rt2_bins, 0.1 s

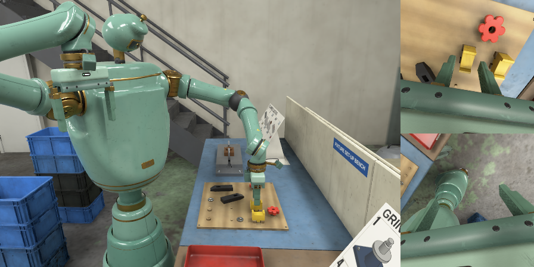R 328 -292 450, 0 0 -100, 0 -100 0, 110. L 489 231 51, 0 0 -100, 56 -83 0, 42. Base. Camera 925 -584 588, -63 73 -28, 76 64 -4

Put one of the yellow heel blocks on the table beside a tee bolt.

0 128 128 128 128 128 128 0 128 128 123 128 128 128 158 128 128 128
